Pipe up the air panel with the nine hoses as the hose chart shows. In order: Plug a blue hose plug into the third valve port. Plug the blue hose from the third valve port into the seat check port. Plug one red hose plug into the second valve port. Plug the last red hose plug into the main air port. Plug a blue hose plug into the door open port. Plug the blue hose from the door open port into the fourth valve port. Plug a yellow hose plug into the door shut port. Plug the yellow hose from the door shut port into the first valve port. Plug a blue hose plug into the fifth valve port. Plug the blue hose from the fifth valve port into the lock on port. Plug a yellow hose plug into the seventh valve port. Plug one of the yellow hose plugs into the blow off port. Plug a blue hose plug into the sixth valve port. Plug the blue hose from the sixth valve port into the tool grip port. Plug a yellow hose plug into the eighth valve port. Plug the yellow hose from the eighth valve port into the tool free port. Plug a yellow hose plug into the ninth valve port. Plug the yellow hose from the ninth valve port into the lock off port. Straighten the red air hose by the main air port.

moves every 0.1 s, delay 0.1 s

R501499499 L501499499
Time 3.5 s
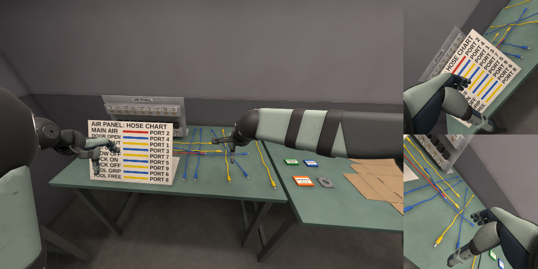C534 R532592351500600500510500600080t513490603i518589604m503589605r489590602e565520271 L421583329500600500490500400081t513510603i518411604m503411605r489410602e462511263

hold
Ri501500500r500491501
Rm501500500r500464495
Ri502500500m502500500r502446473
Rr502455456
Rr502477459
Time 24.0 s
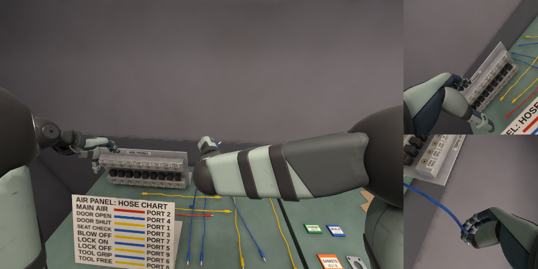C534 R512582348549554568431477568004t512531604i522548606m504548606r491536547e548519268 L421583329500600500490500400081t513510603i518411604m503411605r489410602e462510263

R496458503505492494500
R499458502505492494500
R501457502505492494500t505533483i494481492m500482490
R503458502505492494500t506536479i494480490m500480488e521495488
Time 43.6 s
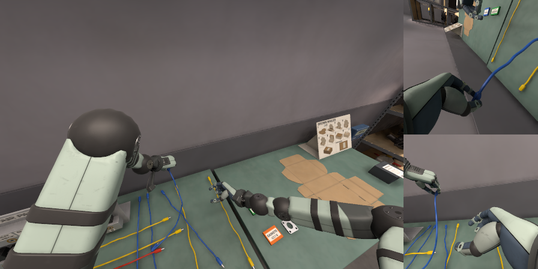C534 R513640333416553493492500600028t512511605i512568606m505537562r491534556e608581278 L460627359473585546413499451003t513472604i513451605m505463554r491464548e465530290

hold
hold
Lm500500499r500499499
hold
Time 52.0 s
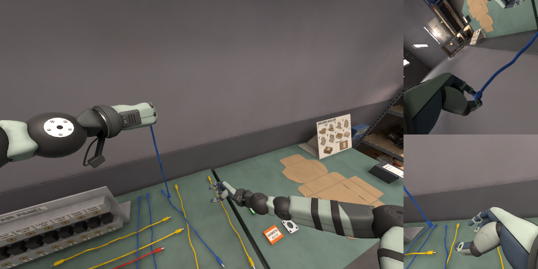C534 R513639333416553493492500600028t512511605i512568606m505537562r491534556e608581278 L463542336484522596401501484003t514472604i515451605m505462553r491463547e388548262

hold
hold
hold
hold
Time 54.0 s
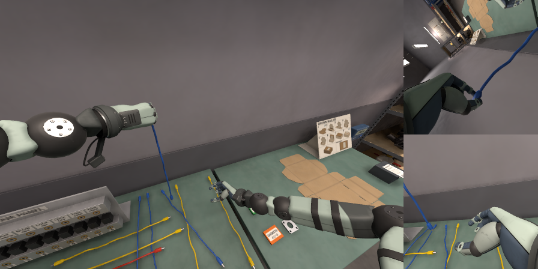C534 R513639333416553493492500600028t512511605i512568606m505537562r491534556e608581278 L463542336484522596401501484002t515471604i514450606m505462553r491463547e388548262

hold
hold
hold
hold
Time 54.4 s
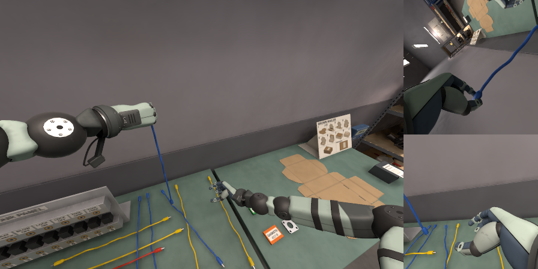C534 R513639333416553493492500600028t512511605i512568606m505537562r491534556e608581278 L463542336484522596401501484002t515472604i514451606m505462553r491463547e388548262

hold
hold
Lt499486495i501515494
hold
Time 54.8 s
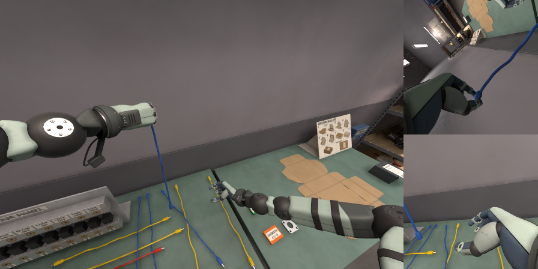C534 R513639333416553493492500600028t512511605i512568606m505537562r491534556e608581278 L463542336484522596401501484002t515472604i514451606m505462553r491463547e388548262

hold
hold
hold
hold
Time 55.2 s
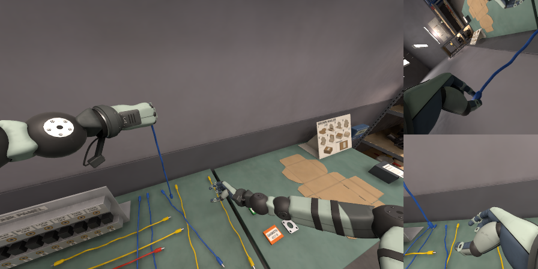C534 R513639333416553493492500600028t512511605i512568606m505537562r491534556e608581278 L463542336484522596401501484002t514471604i513451605m505462553r491463547e388548262

hold
hold
hold
hold
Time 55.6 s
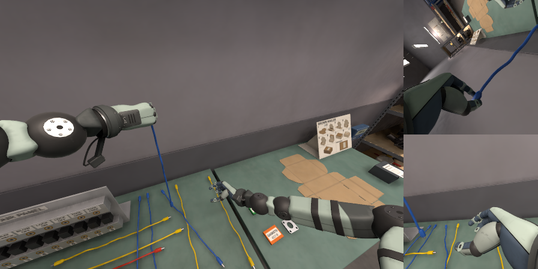C534 R513639333416553493492500600028t512511605i512568606m505537562r491534556e608581278 L463542336484522596401501484002t514471604i513451605m505462553r491463547e388548262

hold
hold
hold
hold
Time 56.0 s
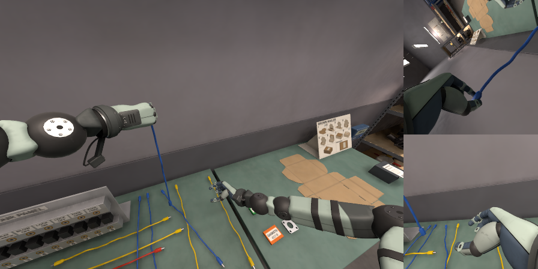C534 R513639333416553493492500600028t512511605i512568606m505537562r491534556e608581278 L463542336484522596401501484002t514471604i513451605m505462553r491463547e388548262

hold
hold
hold
hold
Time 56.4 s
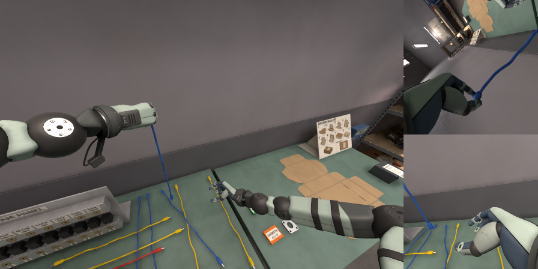C534 R513639333416553493492500600028t512511605i512568606m505537562r491534556e608581278 L463542336484522596401501484002t514471604i513451605m505462553r491463547e388548262

hold
hold
hold
hold
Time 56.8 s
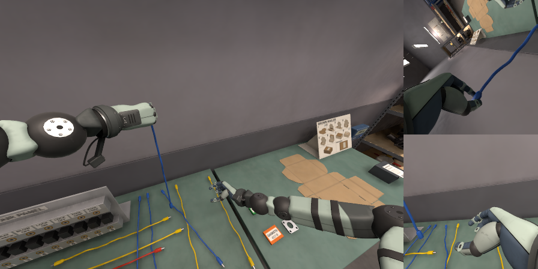C534 R513639333416553493492500600028t512511605i512568606m505537562r491534556e608581278 L463542336484522596401501484002t514471604i513451605m505462553r491463547e388548262

hold
Lt499486495i503515494
hold
hold
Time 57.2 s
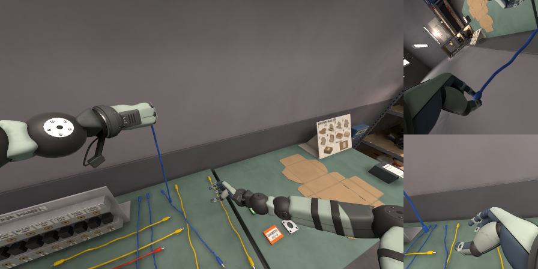C534 R513639333416553493492500600028t512511605i512568606m505537562r491534556e608581278 L463542336484522596401501484002t514471604i513451605m505462553r491463547e388548262

hold
hold
hold
hold
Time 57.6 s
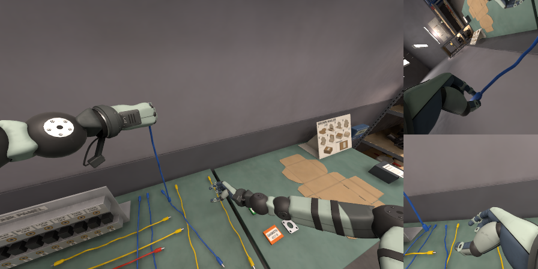C534 R513639333416553493492500600028t512511605i512568606m505537562r491534556e608581278 L463542336484522596401501484002t511471604i514451606m505462553r491463547e388548262

Lt503487496
hold
hold
hold
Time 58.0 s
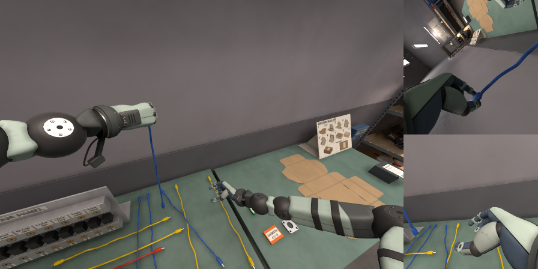C534 R513639333416553493492500600028t512511605i512568606m505537562r491534556e608581278 L463542336484522596401501484002t512472604i514451606m505462553r491463547e388548262

Lt503485495
hold
hold
hold
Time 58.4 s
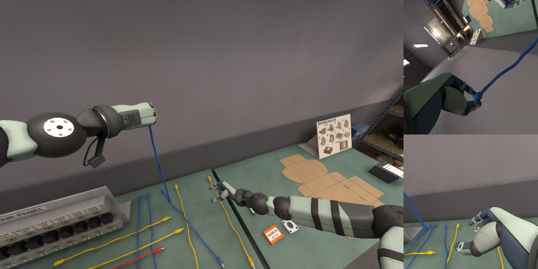C534 R513639333416553493492500600028t512511605i512568606m505537562r491534556e608581278 L463542336484522596401501484002t512472604i514451606m505462553r491463547e388548262

hold
hold
hold
hold
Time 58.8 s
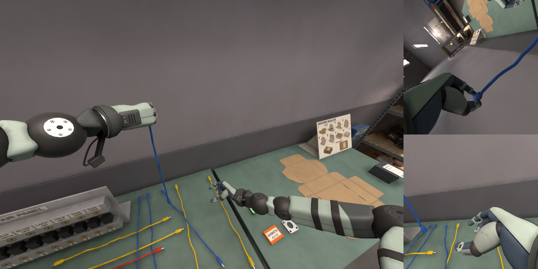C534 R513639333416553493492500600028t512511605i512568606m505537562r491534556e608581278 L463542336484522596401501484002t512472604i514451606m505462553r491463547e388548262

hold
Lt504485495
hold
hold
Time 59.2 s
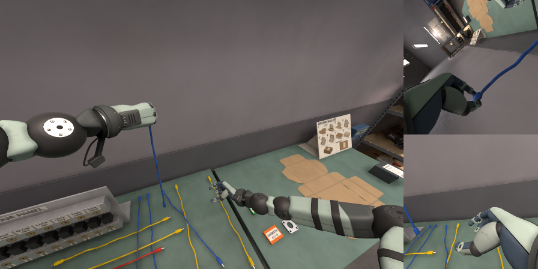C534 R513639333416553493492500600028t512511605i512568606m505537562r491534556e608581278 L463542336484522596401501484002t512472604i514451606m505462553r491463547e388548262

hold
hold
hold
hold
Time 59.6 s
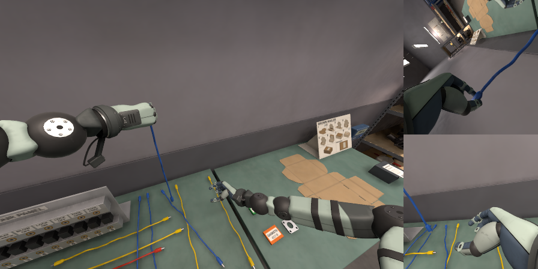C534 R513639333416553493492500600028t512511605i512568606m505537562r491534556e608581278 L463542336484522596401501484002t514472604i514451606m505462553r491463547e388548262

hold
hold
hold
hold
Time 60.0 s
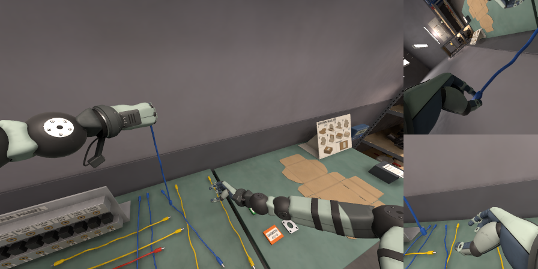C534 R513639333416553493492500600028t512511605i512568606m505537562r491534556e608581278 L463542336484522596401501484002t514472604i514451606m505462553r491463547e388548262

hold
hold
hold
hold
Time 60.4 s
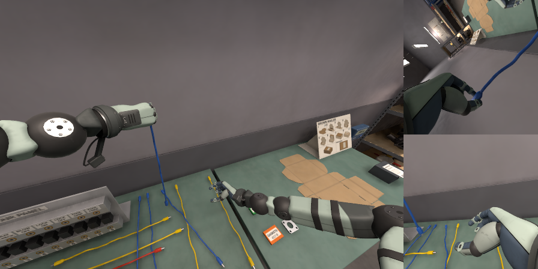C534 R513639333416553493492500600028t512511605i512568606m505537562r491534556e608581278 L463542336484522596401501484002t514472604i514451606m505462553r491463547e388548262

hold
hold
hold
hold
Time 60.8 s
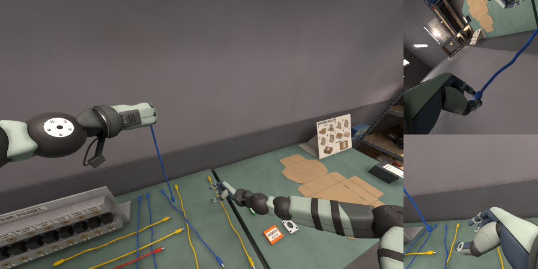C534 R513639333416553493492500600028t512511605i512568606m505537562r491534556e608581278 L463542336484522596401501484002t514472604i514451606m505462553r491463547e388548262

hold
hold
hold
hold
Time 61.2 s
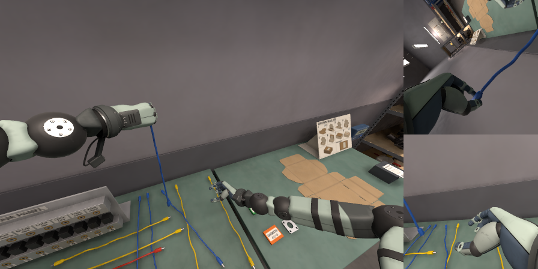C534 R513639333416553493492500600028t512511605i512568606m505537562r491534556e608581278 L463542336484522596401501484002t514472604i514451606m505462553r491463547e388548262

hold
hold
hold
hold
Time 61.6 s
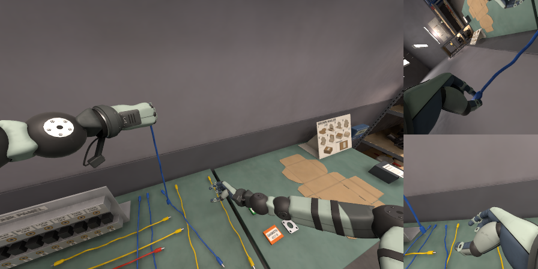C534 R513639333416553493492500600028t512511605i512568606m505537562r491534556e608581278 L463542336484522596401501484002t514472604i514451606m505462553r491463547e388548262

hold
hold
hold
hold
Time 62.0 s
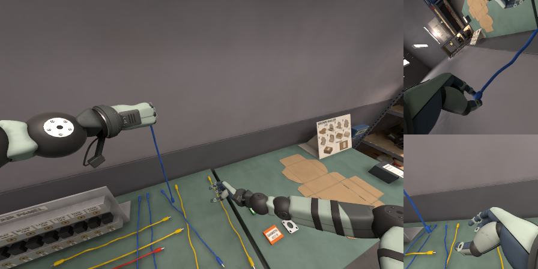C534 R513639333416553493492500600028t512511605i512568606m505537562r491534556e608581278 L463542336484522596401501484002t514472604i514451606m505462553r491463547e388548262

hold
hold
hold
hold
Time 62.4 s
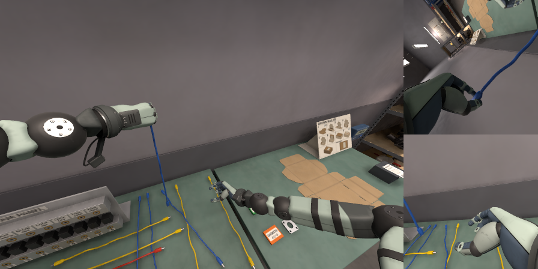C534 R513639333416553493492500600028t512511605i512568606m505537562r491534556e608581278 L463542336484522596401501484002t514472604i514451606m505462553r491463547e388548262

hold
hold
hold
hold
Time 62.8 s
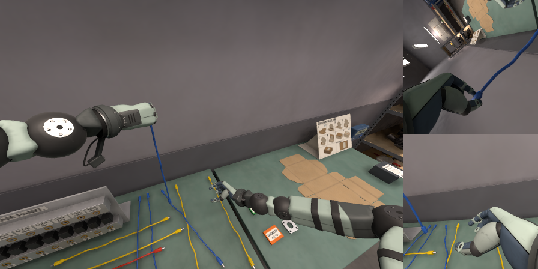C534 R513639333416553493492500600028t512511605i512568606m505537562r491534556e608581278 L463542336484522596401501484002t514472604i514451606m505462553r491463547e388548262

hold
hold
hold
hold
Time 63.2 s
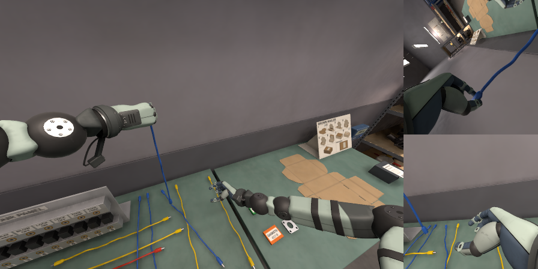C534 R513639333416553493492500600028t512511605i512568606m505537562r491534556e608581278 L463542336484522596401501484002t514472604i514451606m505462553r491463547e388548262

hold
hold
R495501499t500502500
R489503499t500503500i500498500
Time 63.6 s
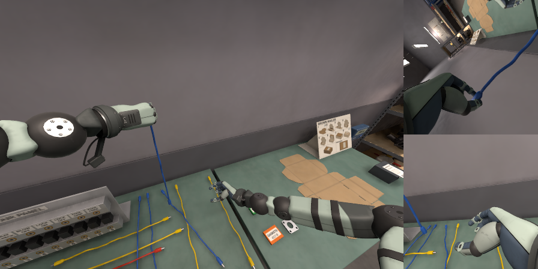C534 R513639333416553493492500600028t512511605i512568606m505537562r491534556e608581278 L463542336484522596401501484002t514472604i514451606m505462553r491463547e388548262

R482506499500499499500t501509499i501493499m500500499r500500499
R476508499t500501500i500499500m500499500
R469510499501499498500i500500499m500500501
R464511499501499498500i500502500m500500501
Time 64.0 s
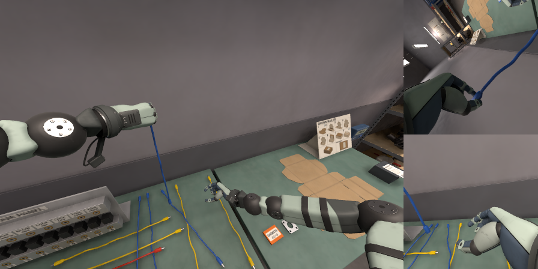C534 R504642333416554492491500600021t513516604i513564605m505536562r491534555e600583285 L463542336484522596401501484002t514472604i514451606m505462553r491463547e388548262

R462511498500499498500
R462512498500499498500
R463512498501499498500
R464512498501499498500
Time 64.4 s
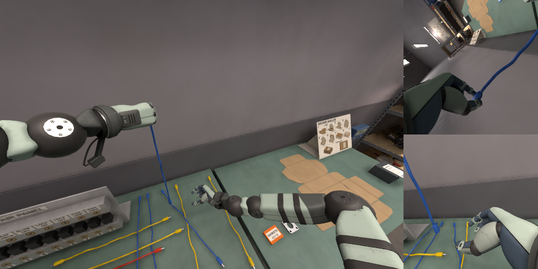C534 R490647332418557491489500599025t513513605i513566605m505536563r491534555e591586291 L463542336484522596401501484002t514472604i514451606m505462553r491463547e388548262

R468510499500499499500
R474508499500499499500e476511506
R481506499
R487504498
